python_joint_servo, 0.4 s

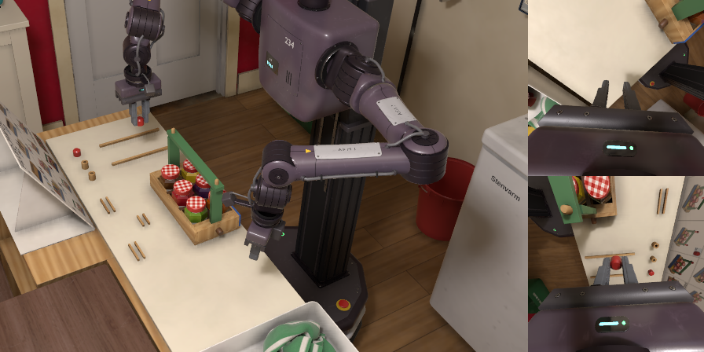R joints 119 43 -119 113 -73 15 -113, 447 -187 190, 1 0 -100, 100 0 1, 21. L joints 108 80 -114 116 -77 8 -104, 393 331 139, 0 -18 -98, -76 -64 11, 26. Torso joints 690. Base. Camera 1030 1237 1280, -44 -63 -64, -85 53 7
right.servo_j([2.078, 0.747, -2.083, 1.975, -1.280, 0.261, -1.971])
right.gripper.move(0.021)
left.servo_j([1.885, 1.402, -1.987, 2.022, -1.344, 0.141, -1.823])
left.gripper.move(0.026)
torso.move(0.690)
base.move(0.000, 0.000, 0.000)

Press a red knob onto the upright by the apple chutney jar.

right.servo_j([2.198, 0.590, -2.000, 2.112, -1.250, 0.401, -1.670])
right.gripper.move(0.000)
left.servo_j([1.885, 1.401, -1.987, 2.021, -1.344, 0.141, -1.821])
